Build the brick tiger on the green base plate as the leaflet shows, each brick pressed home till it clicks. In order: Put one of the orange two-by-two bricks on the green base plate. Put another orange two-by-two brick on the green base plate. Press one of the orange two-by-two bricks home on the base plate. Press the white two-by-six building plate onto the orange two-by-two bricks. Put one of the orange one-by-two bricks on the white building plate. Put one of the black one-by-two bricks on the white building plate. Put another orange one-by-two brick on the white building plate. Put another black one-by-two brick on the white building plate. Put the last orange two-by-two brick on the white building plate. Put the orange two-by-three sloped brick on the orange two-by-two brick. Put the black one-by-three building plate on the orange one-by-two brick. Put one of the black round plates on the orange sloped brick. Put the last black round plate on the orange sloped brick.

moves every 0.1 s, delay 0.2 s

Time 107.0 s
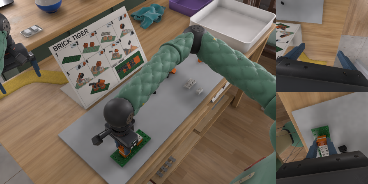C547 R484693358502600501426501568030e559645457 L400641392500600500424500435110e410638278

R501501500
R501503500
hold
hold
hold
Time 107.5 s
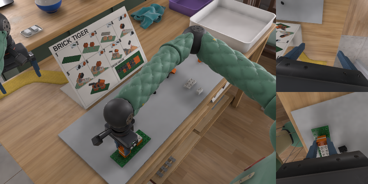C547 R484694358502600501426501568030e559646457 L400641392500600500424500435110e410638278

hold
R501500500500500500514
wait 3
R502499499
hold
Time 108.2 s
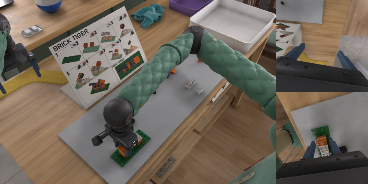C547 R484694358502600501426501568044e559646457 L400641392500600500424500435110e410638278

hold
hold
R501491500
R501483501
R501479509500499500500
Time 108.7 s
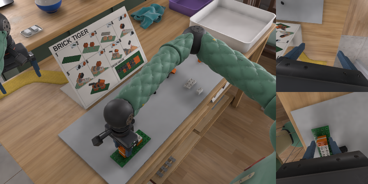C547 R484694358502600501426501568044e559645457 L400641392500600500424500435110e410638278

R500479519500497500500
R500489531500495500500
R501499540500494500500
R502504542500493500500
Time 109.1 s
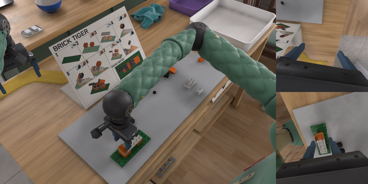C547 R483686363502600501424501565044e565642460 L400641392500600500424500435110e410638278

R501505540500493500500
R500512529500495500500
R500518517500497501500
R501518508
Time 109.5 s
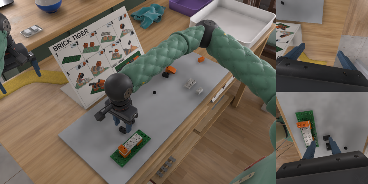C547 R483688382502600501418501557044e575646467 L400641393500600500424500435110e410638278

R502513503
R502506500
hold
hold
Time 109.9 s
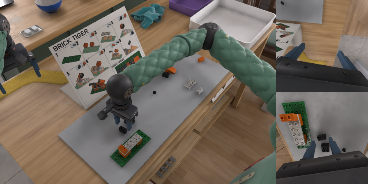C547 R483696385501600501417501556044e577650468 L400641392500600500424500435110e410638278

R501498500
hold
R500500500500499500500
R500502500
R500505500
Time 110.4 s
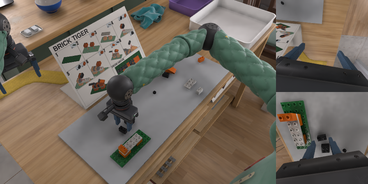C547 R483696385501600501417501555044e577650468 L400641392500600500424500435110e410638278

R500507499
R500508499
R501508499
R501505499
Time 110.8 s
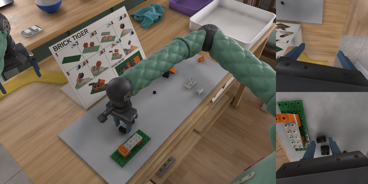C547 R482700385501600501417501555044e576652467 L400641392500600500424500435110e410638278

R501502499
hold
R501499500
hold
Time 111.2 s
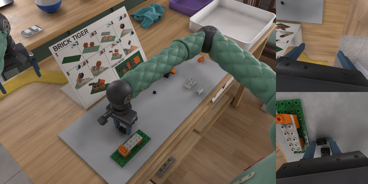C547 R482702384501600501417501555044e576653467 L400641392500600500424500435110e410638278

hold
R502498500500500500474
hold
hold
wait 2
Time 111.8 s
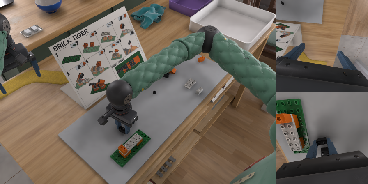C547 R483702384501600501417501555030e576653467 L400641392500600500424500435110e410638278

hold
R501491500
R501482500
R502472499
R503466495
R505471482500503500500
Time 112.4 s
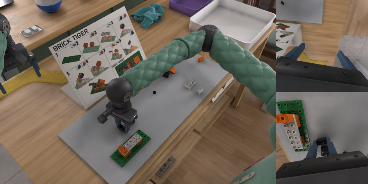C547 R482696385501600501417501555030e576649467 L400641392500600500424500435110e410638278

R507479468500507500500
R509488460500508500500
R511494460500508500500
R510504468500507500500
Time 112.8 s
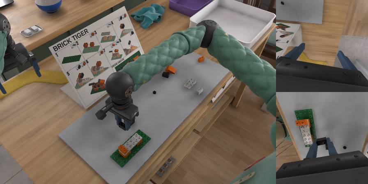C547 R485686375501600501421500561030e570643464 L400641392500600500424500435110e410638278

R507512477500505500500
R504515489
R503513497499501500500e499508499
R502507500e501506501
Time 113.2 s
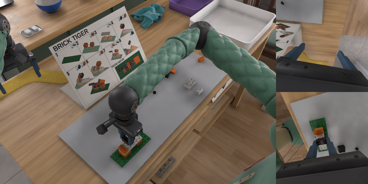C547 R488689362501600501426500567030e564645460 L400641392500600500424500435110e410638278

hold
hold
hold
R499499498
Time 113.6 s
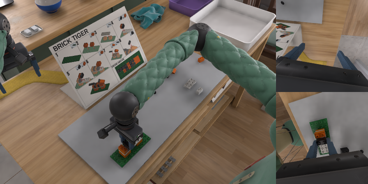C547 R488692362502600500427501568030e565645461 L400641392500600500424500435110e410638277

R498500497
R499500498
hold
hold
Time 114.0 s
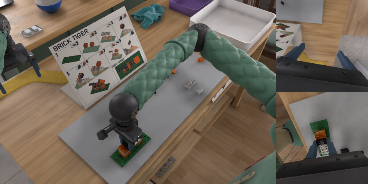C547 R487692361502600500427501568030e564646460 L400641392500600500424500435110e410638277

hold
R501501499
R501504499
R501506499
R501507499
hold
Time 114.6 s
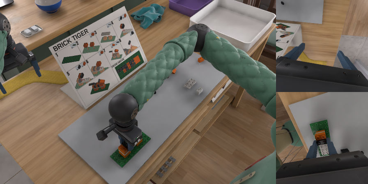C547 R487693361501600500427501568030e564646460 L400641392500600500424500435110e410638277

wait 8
R501505499
R501503499
R501501499
hold
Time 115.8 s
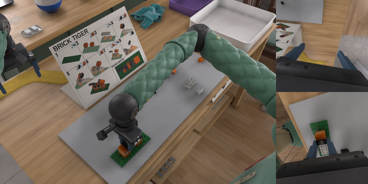C547 R487693361501600500427501568030e564646460 L400642392500600500424500435110e410638277

R501500499
hold
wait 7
R501501500
R501502500
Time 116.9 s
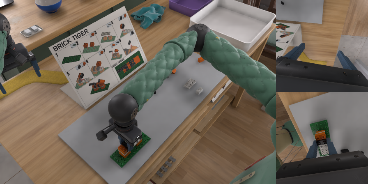C547 R487693361501600500427501568030e563646460 L400641392500600500424500435110e410638277

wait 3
R501502500
hold
hold
R502501501
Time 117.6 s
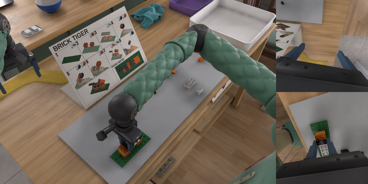C547 R487693361502600500427501568030e563646460 L400641392500600500424500435110e410638278

hold
R502501500
R502502500
hold
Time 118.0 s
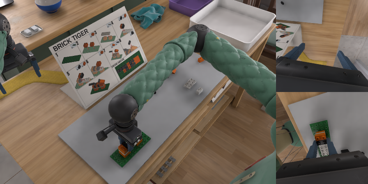C547 R487693361501600500427501568030e564646460 L400641392500600500424500435110e410638278

R501502500
R501503500
R501504500500499500500
R502505500
hold
R502506500
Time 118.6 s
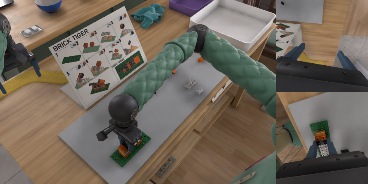C547 R487694361501600500426501567030e564647460 L400641392500600500424500435110e410638278

R502507500
R502507499500500499500
hold
R501499500500500500500
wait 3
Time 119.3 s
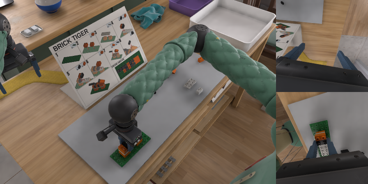C547 R487694361501600500426501568030e564647460 L399642392500600500424500435110e410638278

hold
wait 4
R502498500
R502497500
hold
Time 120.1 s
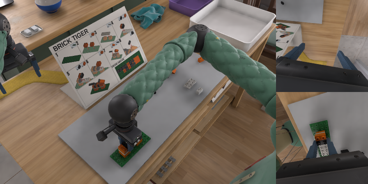C547 R487694361501600500426501568030e564646460 L400641392500600500424500435110e410638277

hold
hold
R501497500
hold
R501498499
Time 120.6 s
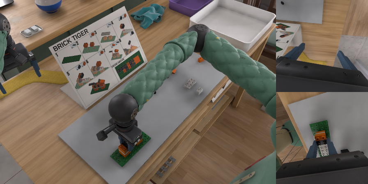C547 R487693362501600500426501568030e564646460 L400641392500600500424500435110e410638277

hold
hold
hold
R501500500
R502502500
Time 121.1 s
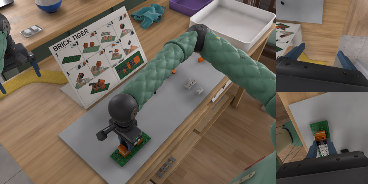C547 R487693361501600500426501568030e564646460 L400641392500600500424500435110e410638277

R502502500
hold
hold
R501499500
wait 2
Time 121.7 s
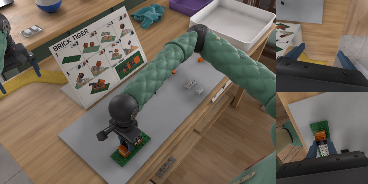C547 R487694361501600500426501568030e564647460 L400641392500600500424500435110e410638277

hold
R502499500500500500514
hold
hold
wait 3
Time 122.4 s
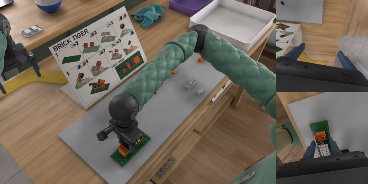C547 R487694362501600500426501568044e564647460 L400641392500600500424500435110e410638277

R501491499
R501484501
R506479508500498500500
R512479517500495500500
R520484527500492500500
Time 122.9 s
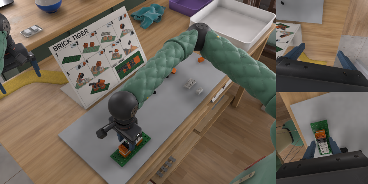C547 R488688363502600500425501567044e565644461 L400641392500600500424500435110e410638278

R525492534500490501500
R526498536500489500500
R527500536500489500500
R527500535500490500500
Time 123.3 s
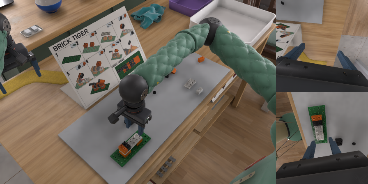C547 R497685377501600500417501555044e581644469 L400641393500600500424500435110e410638278

R528500535501489500500
R529499536501489500500
R529499535500490499500
R528500535500490499500e546505511
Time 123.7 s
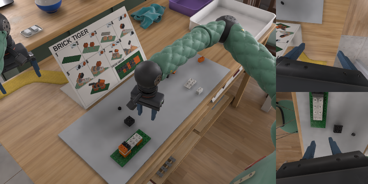C547 R509685393500600501409500541044e601647477 L400641392500600500424500435110e410638277

R527501535500489500500
R527500537500489500500
R527499537500490500500
R527499535501490500500
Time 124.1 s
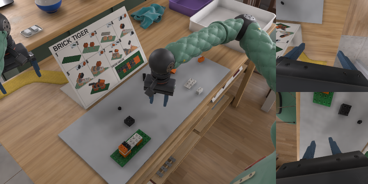C547 R521686409501600501403500525044e622649481 L400641392500600500424500435110e410638277

R526499534501489500500
R526499534500489499500e541504500
R527499536500490499500e541502498
R527500536501490500500
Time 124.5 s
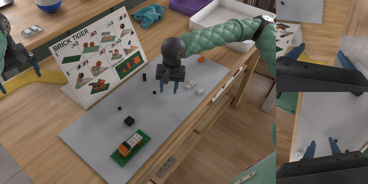C547 R532686425501600501400501508044e642650482 L400641392500600500424500435110e410638277

R526501536500490500503
R526500536500489500500
R526500536501489500500
R526500535501490500500
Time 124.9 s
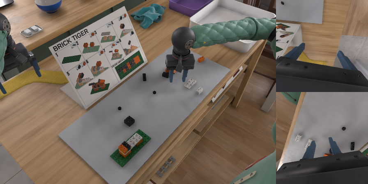C547 R543686442500600501400501492047e662652480 L400641392500600500424500435110e410638277

R527499536500490500500e534500492
R528499537500489500500
R528500537500489500500
R527501535500490500500
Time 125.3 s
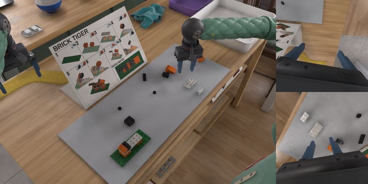C547 R555687458500600501403500476047e678652476 L400641392500600500424500435110e410638277

R527501535501490500500
R527500535501489500500e522499491
R527499535501489500500
R526499535501489500500
